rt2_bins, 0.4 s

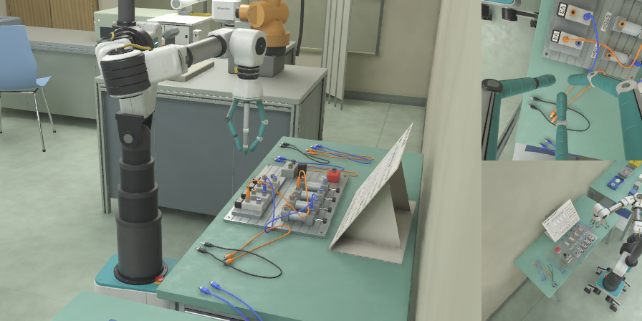R 427 -271 232, 0 0 -100, 93 -37 0, 20, tips 0 -16 199, 14 8 200, -14 8 199. Base. Camera 688 -1800 787, -16 92 -36, 98 19 3

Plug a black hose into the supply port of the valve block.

0 101 59 128 136 147 126 226 128 128 128 128 128 128 128 128 128 128 128 128
